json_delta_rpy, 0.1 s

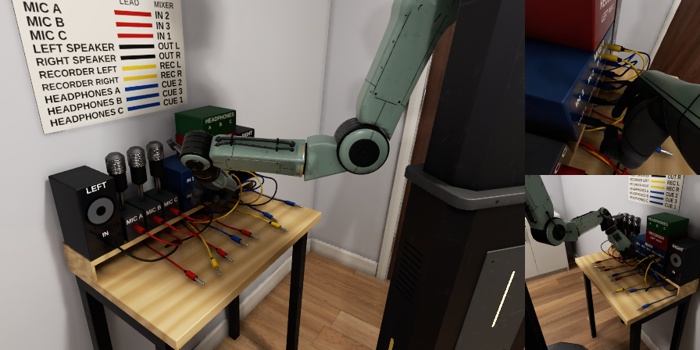R 390 391 88, 30 31 -90, 55 -83 -10, 6, tips 23 38 129, 24 75 131, 8 52 90, -13 48 80. Base. Camera -465 469 539, 88 -25 -39, -27 -96 2

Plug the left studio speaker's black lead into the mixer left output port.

{"arm": {"position": {"x": -7.4, "y": -5.0, "z": 5.8}, "rotation": {"roll": 1.1, "pitch": 0.9, "yaw": 2.0}, "index": {"index_x": -0.4, "index_y": -0.9, "index_z": 0.1}}}
